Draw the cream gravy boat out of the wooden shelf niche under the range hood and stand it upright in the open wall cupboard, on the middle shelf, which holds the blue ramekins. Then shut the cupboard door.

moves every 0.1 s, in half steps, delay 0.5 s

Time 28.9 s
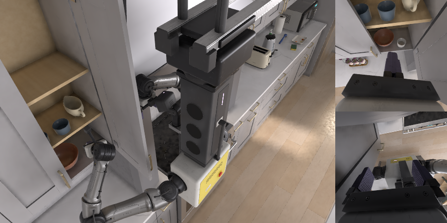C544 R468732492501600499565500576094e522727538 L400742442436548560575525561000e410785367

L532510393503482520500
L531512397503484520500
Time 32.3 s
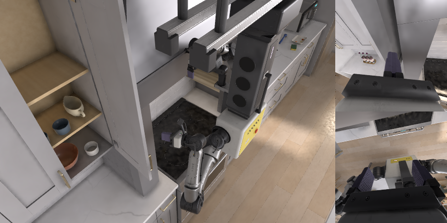C544 R539733571501600499565500576094e593727618 L488749467409515538541542581000e522812410

hold
hold
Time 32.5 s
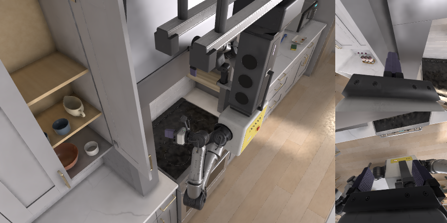C544 R542732575501600499565500576094e596727621 L491749471409515538541542581000e525812413

L480498511502490503500
L459494519506480508500
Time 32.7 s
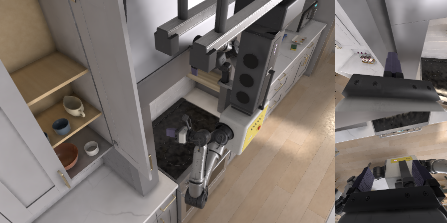C544 R542732575501600499565500576094e597727621 L491749471409515538541542581000e526812414

L441490529509474511500
L434490529513468513500
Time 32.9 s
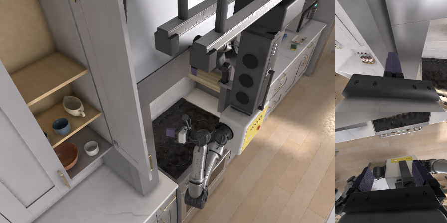C544 R542732575501600499565500576094e596727621 L491749471409515539541542581000e525812413

L428490531513466513500
L429492533513464513500
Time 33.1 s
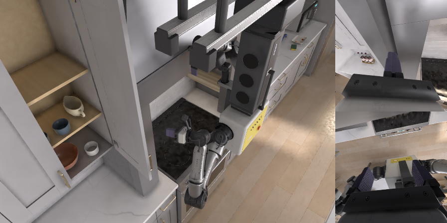C544 R542733575501600499565500576094e596727621 L490749471408514536539542582000e525811414

L431492532513464513500
L430490530511464514500
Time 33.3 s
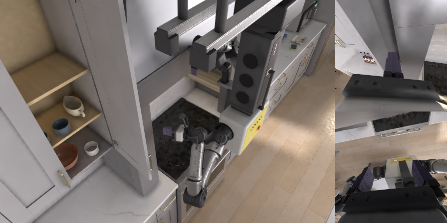C544 R542732575501600499565500576094e596727621 L485748473405511530532541585000e524810414

L430490530511464514500
L430492530513466513500
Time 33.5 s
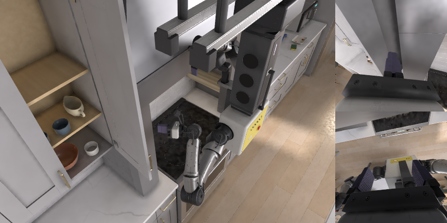C544 R542732575501600499565500576094e596727621 L478747477402506519520538590000e521807415

L433494522511470511500
L439494507509474511500
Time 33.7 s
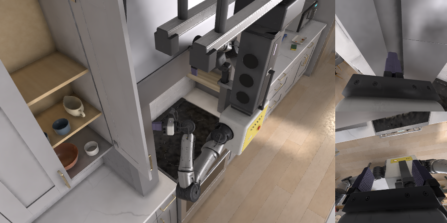C544 R542732575501600499565500576094e596727621 L469746481400499504503533594000e512801420

L445496485506484508500
L447498465
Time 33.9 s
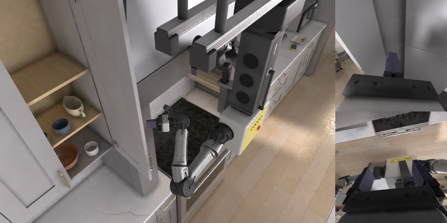C544 R542732575501600499565500576094e596727621 L461745484401494491489530595000e505799426

L444498452500506500500
L436498448500514500500
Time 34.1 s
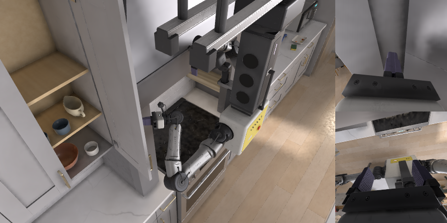C544 R542732575501600499565500576094e596727621 L456745486402492482480526595000e501798429

L425500444500520500500e546512458
L419502446500524500500
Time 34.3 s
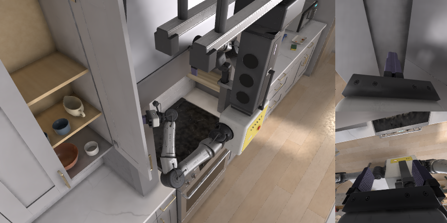C544 R542732575501600499565500576094e596727621 L449744486404489473471522593000e496797433

L414500453500526500500
L410498464500526500500
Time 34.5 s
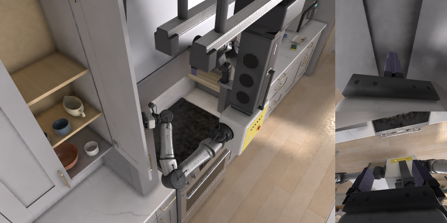C544 R542732575501600499565500576094e596727621 L442744481404488474472521594000e499798430

L405498470500526500500
L405498476500526500500
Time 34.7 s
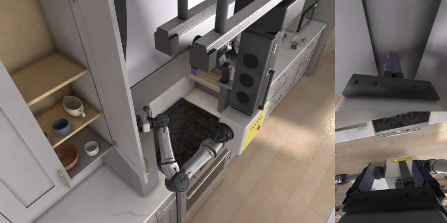C544 R542732575501600499565500576094e596727621 L434744475403488480478521595000e504799426

L401500484500526500500
L400502493500526500500
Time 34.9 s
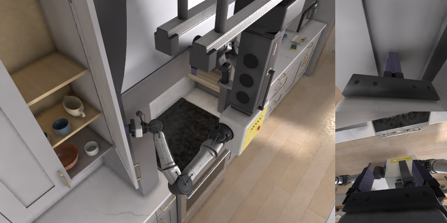C544 R542732575501600499565500576094e596727621 L426744470401489489486521597000e507800424

L398502504500524500500
L397500512501524502500
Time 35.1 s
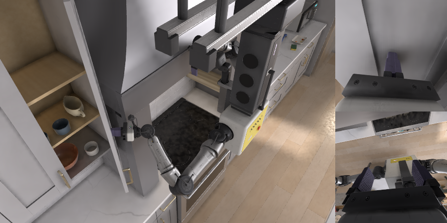C544 R542732575501600499565500576094e596727621 L418744468401489495493521597000e507800424

L402500524501524502500e439484568
L412500531500522500500
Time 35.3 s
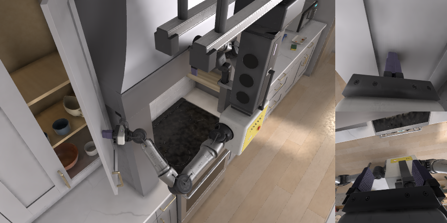C544 R542732575501600499565500576094e596727621 L405744465401489507504521598000e504799427

L429498533498520501500
L444502532500516500500
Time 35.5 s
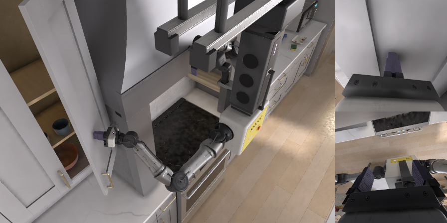C544 R542732575501600499565500576094e596727621 L397744465402489513511521597000e501799429

L456498525501512502500
L463496521501510502500
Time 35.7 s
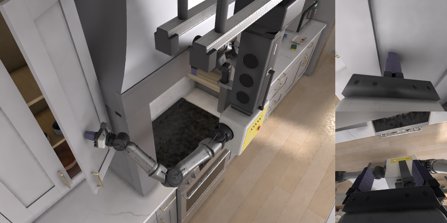C544 R542732575501600499565500576094e596727621 L384744467404489524521521595000e492798438

L471498518500508500500
L480498516500506500500
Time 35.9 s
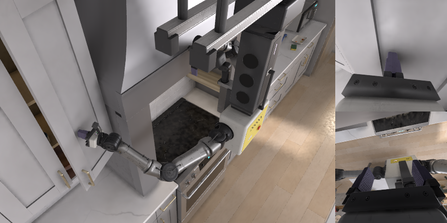C544 R542733575501600499565500576094e596726621 L376744471406489531528522593000e486796446

L483500514500504500500
L482500512500504500500
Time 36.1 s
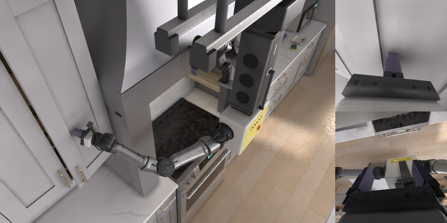C544 R542733575501600499565500576094e596727621 L371744473407489535533521592000e482794452

L487500510500504500500
L500500500
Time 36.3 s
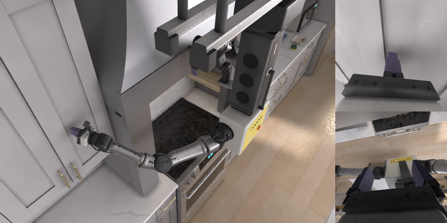C544 R542732575501600499565500576094e596727621 L368744475408489538535521591000e480792457

L522500485
L543500471500500500540
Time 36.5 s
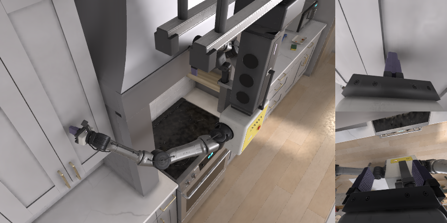C544 R542732575501600499565500576094e596727621 L366744477409489540537521590000e478791460

L563500458
L571500451
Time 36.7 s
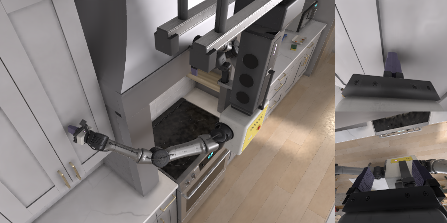C544 R542732575501600499565500576094e596727621 L365744478410488542539521590000e477789463

L563500458
L546500471
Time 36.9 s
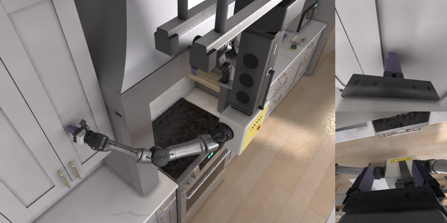C544 R542732575501600499565500576094e596727621 L365744478410488542539521590000e477790463

L524500489
L509500495500500500500
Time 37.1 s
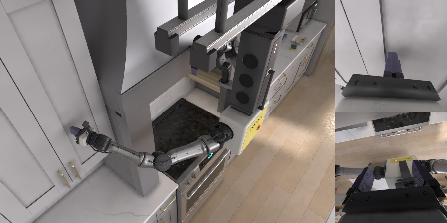C544 R542732575501600499565500576094e596727621 L373744473410488541538521590000e482794452

L500500500
hold
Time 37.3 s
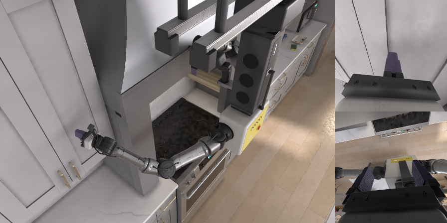C544 R542732575501600499565500576094e596727621 L378744469410488541538521590000e485796447

hold
hold
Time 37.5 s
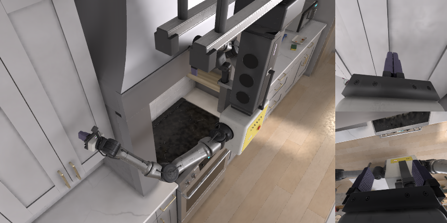C544 R542732575501600499565500576094e596727621 L383744466410488541538521590009e490797441

hold
hold
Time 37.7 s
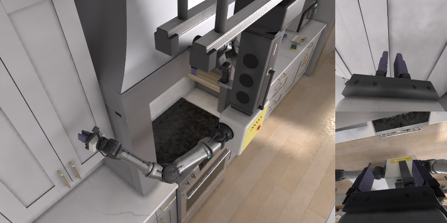C544 R542732575501600499565500576094e596727621 L383744466410489541538521590023e490797440

hold
hold
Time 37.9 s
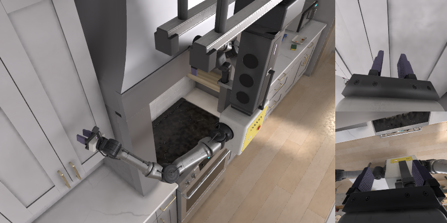C544 R542732575501600499565500576094e596727621 L383744466410489541538521590040e490797440

hold
hold
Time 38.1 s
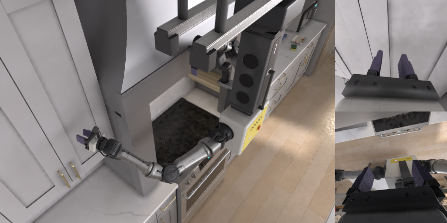C544 R542732575501600499565500576094e596727621 L383744466410489541538521590040e490797440

hold
hold
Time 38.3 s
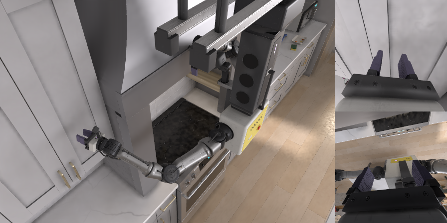C544 R542732575501600499565500576094e596727621 L383744466410489541538521590040e490797441

hold
hold
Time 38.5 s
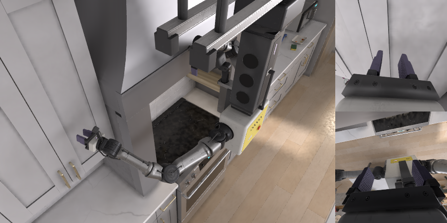C544 R542732575501600499565500576094e596727621 L383744466410489541538521590040e490797441

hold
hold
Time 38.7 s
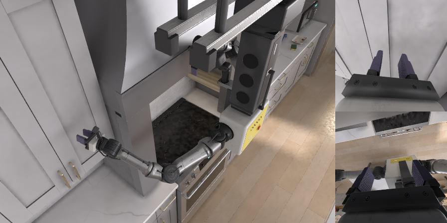C544 R542732575501600499565500576094e596727621 L383744466410489541538521590040e490797441

done
